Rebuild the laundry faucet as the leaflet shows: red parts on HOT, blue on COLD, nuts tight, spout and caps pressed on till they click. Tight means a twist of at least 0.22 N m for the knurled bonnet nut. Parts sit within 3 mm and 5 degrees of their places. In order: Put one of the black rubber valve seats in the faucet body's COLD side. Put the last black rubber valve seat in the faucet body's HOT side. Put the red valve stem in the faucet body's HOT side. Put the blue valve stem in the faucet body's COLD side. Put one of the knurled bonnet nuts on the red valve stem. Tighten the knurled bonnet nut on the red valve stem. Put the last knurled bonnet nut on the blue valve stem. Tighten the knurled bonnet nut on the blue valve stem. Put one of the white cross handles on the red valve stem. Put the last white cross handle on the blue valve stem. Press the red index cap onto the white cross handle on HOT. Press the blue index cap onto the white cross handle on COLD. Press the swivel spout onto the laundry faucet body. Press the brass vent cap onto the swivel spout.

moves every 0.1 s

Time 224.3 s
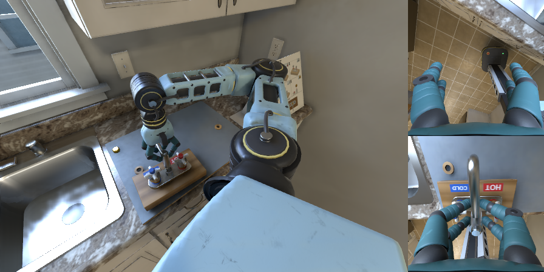C547 R467599330495600501584503555009t519487628i519511628m481517630r481484630e541549355 L397553197501600500545499589112t519566631i519434631m481434631r481566631e439512133 E437547

R500502500
R500501499
R501500498
R502500498
R502499498
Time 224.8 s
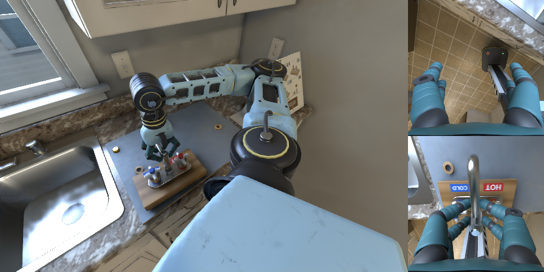C547 R467599329495600501584503555009t519487628i519511628m481517630r481484630e540549355 L397553197501600500545499589112t519566631i519434631m481434631r481566631e439512133 E437547

R501498498
R500499497
R500498497
R500498497
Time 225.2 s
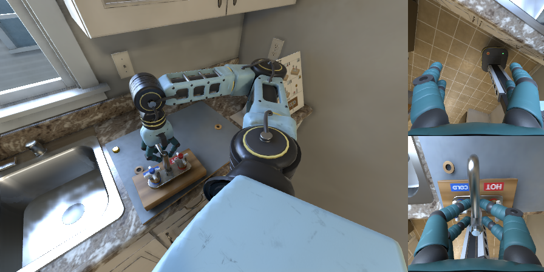C547 R467599329495600501584503555009t519487628i519512628m481517630r481484630e540549355 L397553197501600500545499589112t519566631i519434631m481434631r481566631e439512133 E437547

R500498498
R500500499
hold
R501502499
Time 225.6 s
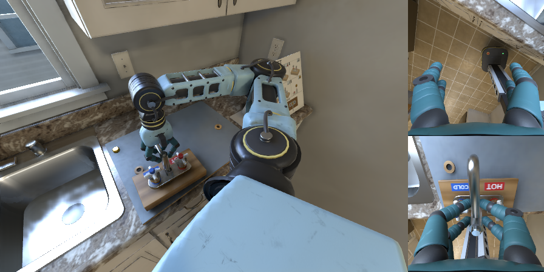C547 R466599329495600501584503555009t519487628i519512628m481517630r481484630e540549355 L397553197501600500545499589112t519566631i519434631m481434631r481566631e440512133 E437547

R501502499
R501502499
R501502500
hold
R500500501
R499500500
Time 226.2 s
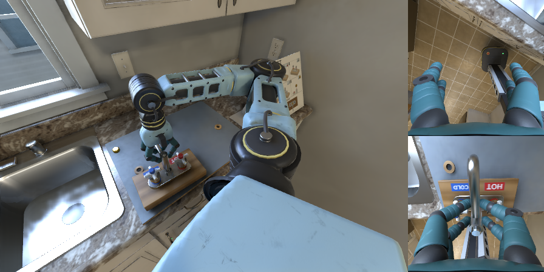C547 R466599329495600501584503555009t519487628i519512628m481517630r481484630e540549355 L397553197501600500545499589112t519566631i519434631m481434631r481566631e439512133 E437547

R500499500
R499498500
R499498501
hold
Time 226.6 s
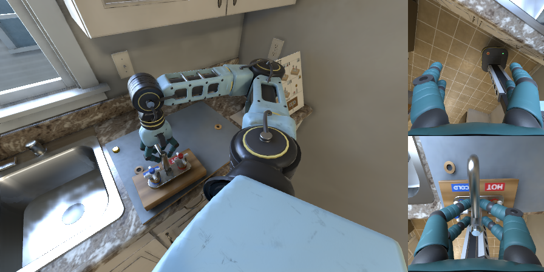C547 R466599329495600501584503555009t519487628i519512628m481517630r481484630e539549355 L397553197501600500545499589112t519566631i519434631m481434631r481566631e439512133 E437547

R500498501
R500498500
R500499500
R500500500
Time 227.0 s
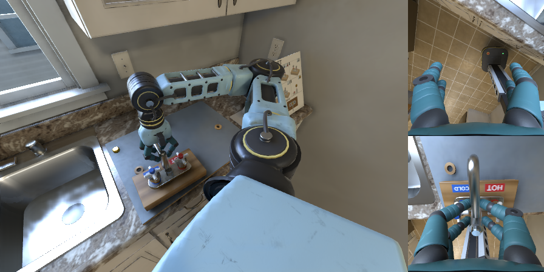C547 R465598329495600501584503555009t519487628i519512628m481517630r481484630e539549355 L397553197501600500545499589112t519566631i519434631m481434631r481566631e440512133 E437547

R501502500
R501502499
R501502499
R501502499
R502502499
R502501499
R501500501
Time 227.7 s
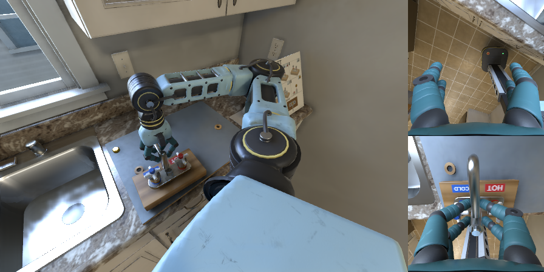C547 R465599329495600501584503555009t519487628i519511628m481517630r481484630e539549355 L397553197501600500545499589112t519566631i519434631m481434631r481566631e439512133 E437547

R501500501
R502499501
R502498501
hold
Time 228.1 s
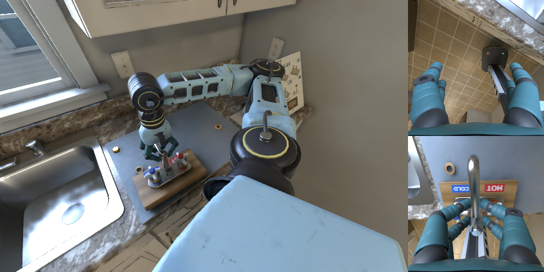C547 R466599330495600501584503555009t519487628i519512628m481517630r481484630e539549355 L397553197501600500545499589112t519566631i519434631m481434631r481566631e440512133 E437547

R502497501
R503498501
R502499501
R502501500
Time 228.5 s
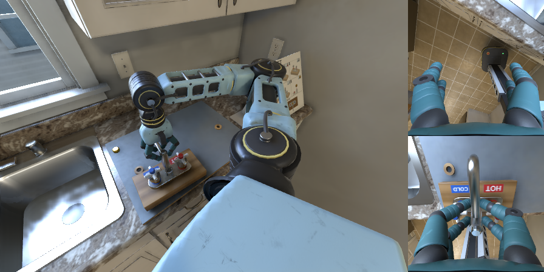C547 R466598330495600501584503555009t519487628i519512628m481517630r481484630e540549355 L397553197501600500545499589112t519566631i519434631m481434631r481566631e440512133 E437547

hold
R501502499
R501502499
hold
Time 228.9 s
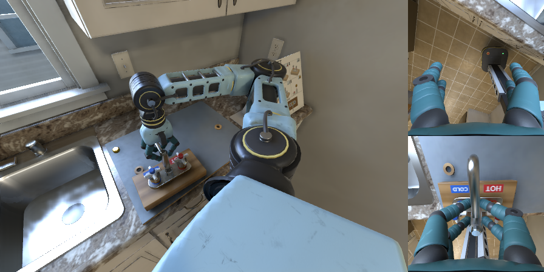C547 R466599330495600501584503555009t519487628i519511628m481517630r481484630e540549355 L397553197501600500545499589112t519566631i519434631m481434631r481566631e439512133 E437547

R500502499
hold
R501500500
R503500500
R503499500
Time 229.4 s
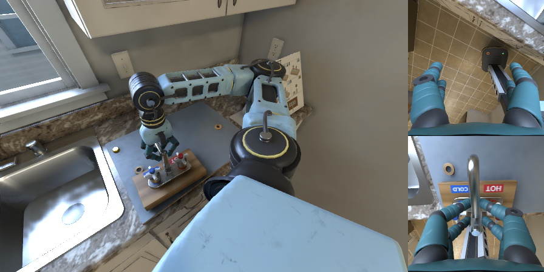C547 R466599330495600501584503555009t519487628i519511628m481517630r481484630e540549355 L397553197501600500545499589112t519566631i519434631m481434631r481566631e439512133 E437547

R503498499
R502499499
R503498499
R503498498
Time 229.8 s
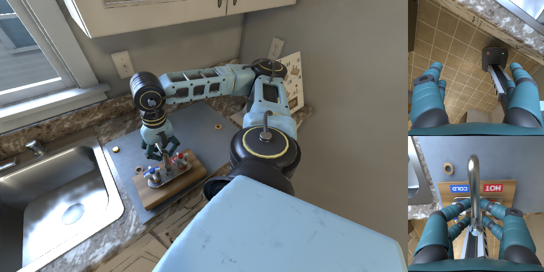C547 R467599330495600501584503555009t519487628i519512628m481517630r481484630e541549355 L397553197501600500545499589112t519566631i519434631m481434631r481566631e440512133 E437547

hold
R502500498
R501501499
R501502499
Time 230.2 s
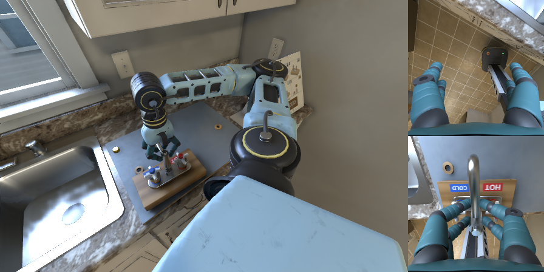C547 R467598330495600501584503555009t519487628i519512628m481517630r481484630e541549355 L397553197501600500545499589112t519566631i519434631m481434631r481566631e440512133 E437547

R501502500
R501502500
hold
R500501500
R501500499
hold
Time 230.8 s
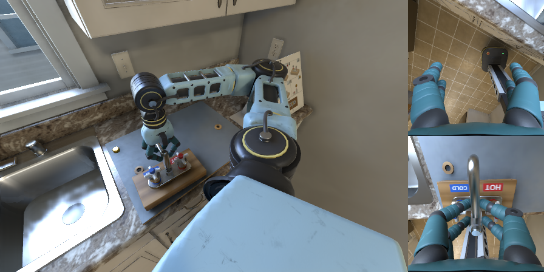C547 R467599330495600501584503555009t519487628i519511628m481517630r481484630e541549355 L397553197501600500545499589112t519566631i519434631m481434631r481566631e439512133 E437547

R502500499
R502498499
R502499498
R501499497
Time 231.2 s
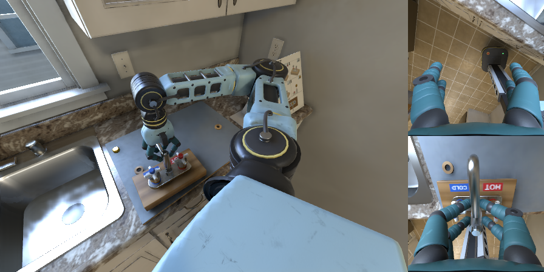C547 R467599329495600501584503555009t519487628i519512628m481517630r481484630e541549354 L397553197501600500545499589112t519566631i519434631m481434631r481566631e439512133 E437547

R500498496
hold
hold
R501500499
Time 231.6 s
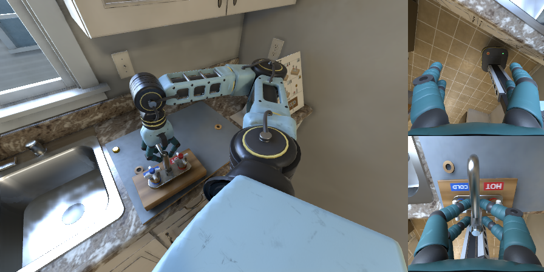C547 R467598329495600501584503555009t519487628i519512628m481517630r481484630e540549355 L397553197501600500545499589112t519566631i519434631m481434631r481566631e440512133 E437547

R501501499
R501502499
R501502499
R501503499
R501502500
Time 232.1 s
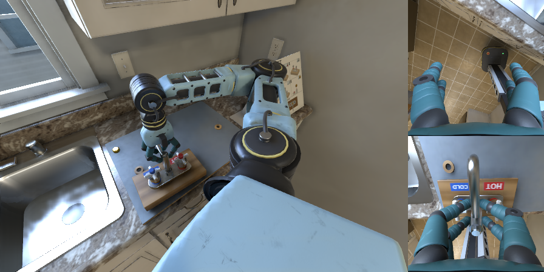C547 R467599329495600501584503555009t519487628i519511628m481517630r481484630e540549355 L397553197501600500545499589112t519566631i519434631m481434631r481566631e439512133 E437547

R501502501
R501501501
R501500500
R501500499
R500499499
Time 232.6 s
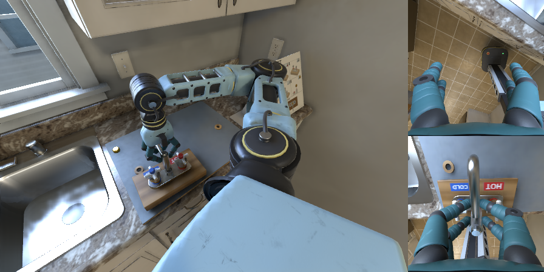C547 R467599329495600501584503555009t519487628i519512628m481517630r481484630e540549355 L397553197501600500545499589112t519566631i519434631m481434631r481566631e439512133 E437547

R499498499
hold
R499497498
hold
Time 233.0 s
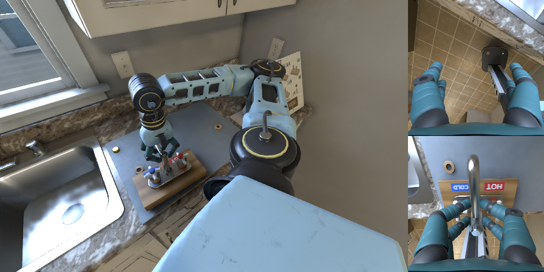C547 R466599329495600501584503555009t519487628i519512628m481517630r481484630e540549355 L397553197501600500545499589112t519566631i519434631m481434631r481566631e440512133 E437547

R500499498
hold
R501502499
R501502500
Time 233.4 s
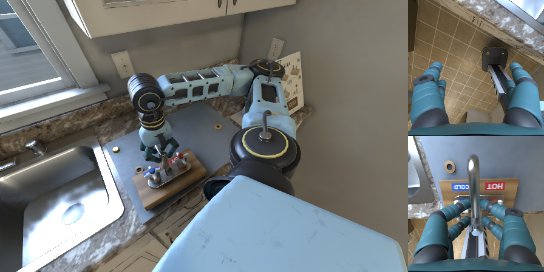C547 R466599328495600501584503555009t519487628i519512628m481517630r481484630e539549355 L397553197501600500545499589112t519566631i519434631m481434631r481566631e440512133 E437547

R501502500
R501502500
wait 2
R500500500
R499500501
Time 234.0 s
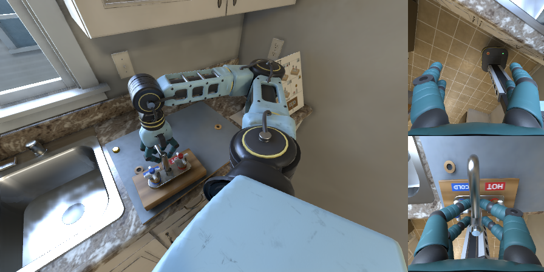C547 R466599328495600501584503555009t519487628i519512628m481517630r481484630e539549355 L397553197501600500545499589112t519566631i519434631m481434631r481566631e439512133 E437547

hold
R499498500
R500498500
R500498501
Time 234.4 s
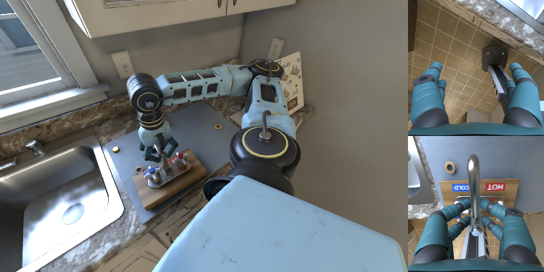C547 R465599329495600501584503555009t519487628i519512628m481517630r481484630e539549355 L397553197501600500545499589112t519566631i519434631m481434631r481566631e439512133 E437547

R499498501
hold
R500499500
R500501500
hold
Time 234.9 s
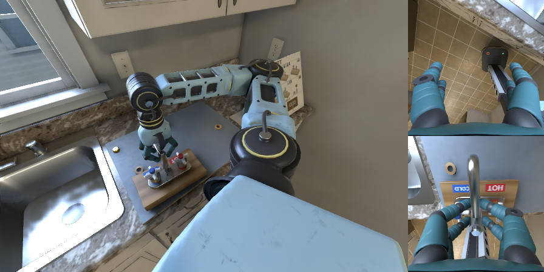C547 R465599329495600501584503555009t519487628i519512628m481517630r481484630e538549355 L397553197501600500545499589112t519566631i519434631m481434631r481566631e440512133 E437547

R501502500
R501502499
hold
R502502499
R502501499
R502500500
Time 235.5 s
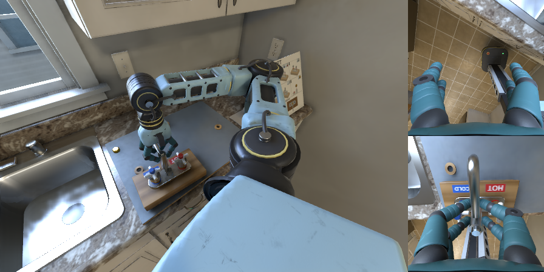C547 R465599329495600501584503555009t519487628i519511628m481517630r481484630e538549355 L397553197501600500545499589112t519566631i519434631m481434631r481566631e439512133 E437547

hold
R502499501
R502498502
R501499501
R501498500
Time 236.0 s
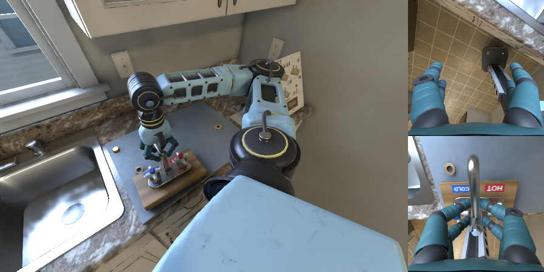C547 R465599330495600501584503555009t519487628i519512628m481517630r481484630e539549355 L397553197501600500545499589112t519566631i519434631m481434631r481566631e440512133 E437547

hold
hold
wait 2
R501502500
R501504500
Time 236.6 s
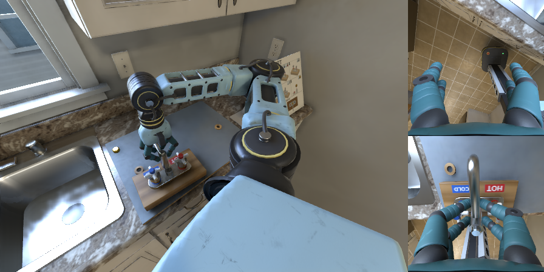C547 R465599330495600501584503555009t519487628i519512628m481517630r481484630e539549355 L397553197501600500545499589112t519566631i519434631m481434631r481566631e440512133 E437547

R501506500
R501508499
R501499500
hold
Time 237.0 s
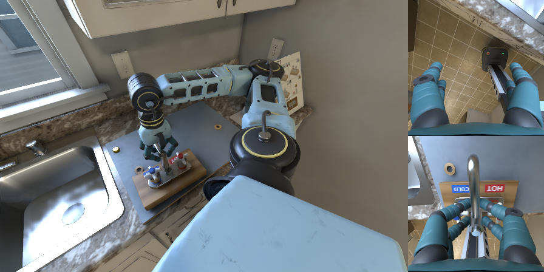C547 R465599330495600501584503555008t519487628i519511628m481517630r481484630e539549355 L397553197501600500545499589112t519566631i519434631m481434631r481566631e439512133 E437547

hold
hold
hold
R501497499
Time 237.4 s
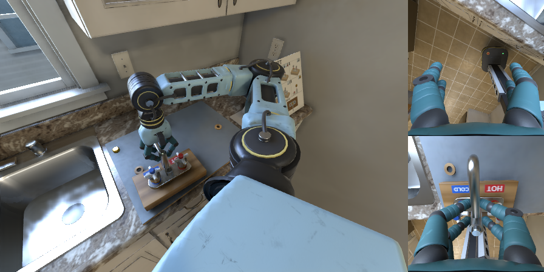C547 R465599330495600501584503555009t519487628i519512628m481517630r481484630e539549355 L397553197501600500545499589112t519566631i519434631m481434631r481566631e440512133 E437547

R501496499
R503497498499500498500
R505498496497500496500
R506499495496499495500
